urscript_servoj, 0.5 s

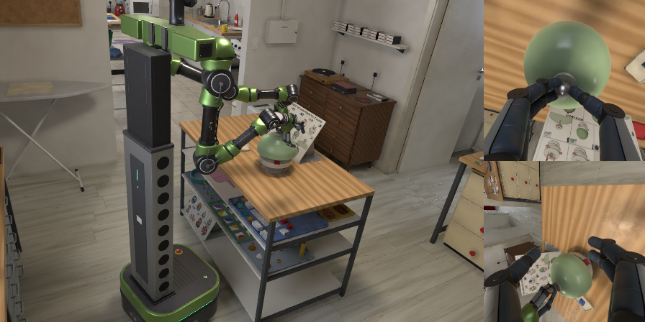R joints 26 -11 142 25 -55 155, 498 -360 328, 62 -12 -78, -78 0 -62, 72, tips 0 -45 146, 12 44 147, -12 44 147. L joints -34 60 34 -33 -111 -67, 655 -111 246, -1 -7 -100, 7 100 -7, 12, tips 0 15 144, 12 -12 145, -12 -15 146. Torso joints 718. Base. Camera -927 -1407 1093, 63 62 -47, 73 -68 9
servoj([0.4618, -0.1924, 2.4719, 0.4419, -0.9682, 2.7034]) # right
rq_move(109) # right
set_thumb([0.000, -0.045, 0.146]) # right
set_index([0.012, 0.044, 0.147]) # right
set_middle([-0.012, 0.044, 0.147]) # right
servoj([-0.5964, 1.0488, 0.5984, -0.5769, -1.9350, -1.1767]) # left
rq_move(231) # left
set_thumb([0.000, 0.015, 0.144]) # left
set_index([0.012, -0.012, 0.145]) # left
set_middle([-0.012, -0.015, 0.146]) # left
set_torso([0.718])
set_base([0.000, 0.000, 0.0000])

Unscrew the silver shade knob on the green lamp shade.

set_thumb([0.000, -0.046, 0.146]) # right
servoj([-0.6047, 0.8837, 0.9259, -0.6301, -1.7044, -1.7850]) # left
rq_move(214) # left
set_thumb([0.000, 0.020, 0.144]) # left
set_index([0.012, -0.017, 0.146]) # left
set_middle([-0.012, -0.020, 0.146]) # left
set_base([0.000, 0.000, 0.0003])
